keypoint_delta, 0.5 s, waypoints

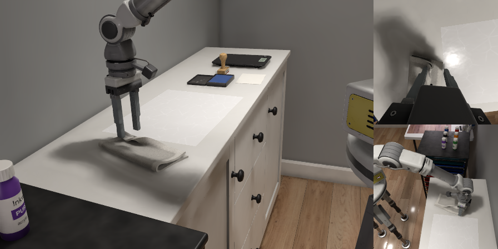R -157 375 895, 1 100 0, 61 0 79, 42. Camera 1207, -2 38 92, 100 4 0

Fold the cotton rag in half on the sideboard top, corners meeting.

R522457500480500476518500523
